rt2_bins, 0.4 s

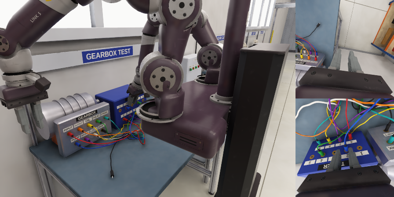R 491 -147 1019, 43 -2 -90, 5 100 0, 25. L 330 422 1176, -1 0 -100, -1 100 0, 25. Base. Camera -201 578 1431, 58 -73 -36, -79 -62 0

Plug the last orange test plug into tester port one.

0 116 101 135 129 135 73 187 128 128 128 128 128 128 187 128 128 128
